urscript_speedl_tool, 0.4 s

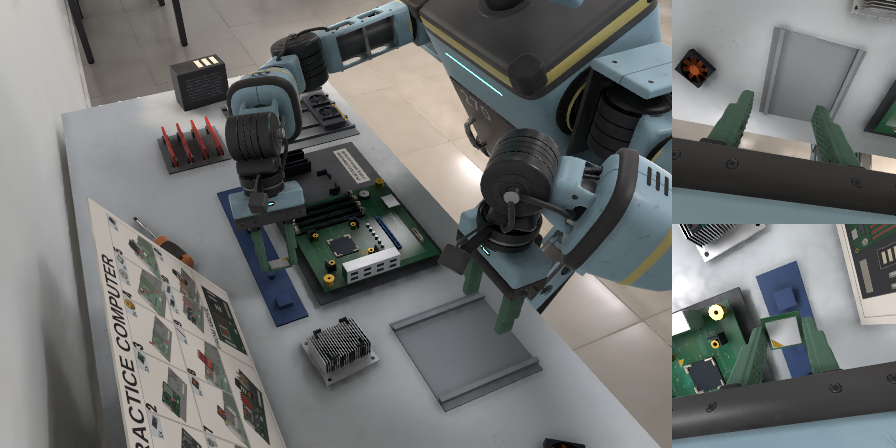R -107 659 656, 12 94 -31, -96 2 -29, 37. L 183 559 472, 0 100 0, -40 0 91, 60. Base. Camera 732, -1 66 75, 100 2 0

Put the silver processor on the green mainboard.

speedl(in_tool([-0.010, -0.038, -0.014, -0.10, -0.13, 0.55]), a=5) # right
rq_move(181) # right
speedl(in_tool([0.000, 0.000, 0.000, 0.00, 0.00, 0.00]), a=5) # left
rq_move(115) # left
set_base([0.000, 0.000, 0.000])
